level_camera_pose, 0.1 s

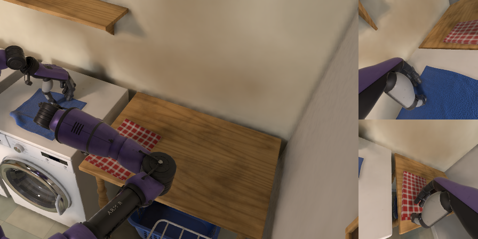R -289 1143 922, 0 100 0, 86 0 51, 41, tips 26 49 218, 37 115 219, 7 116 219, -22 116 213, -48 120 191. L -535 1165 1271, 0 100 -1, -78 0 -62, 50, tips 26 -43 218, 37 -119 219, 7 -119 219, -22 -121 213, -48 -124 191. Camera 1222, 7 70 71, 100 -9 0
R428786480500600500586500551041t500500500i500500500m500500500r500500500l500500500 L366791568500600499422500438050t500500500i500500500m500500500r500500500l500500500

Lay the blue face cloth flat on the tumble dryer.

Rt500500501 L370792572500600500422500437051t500499500i500499500m500499500l500499500
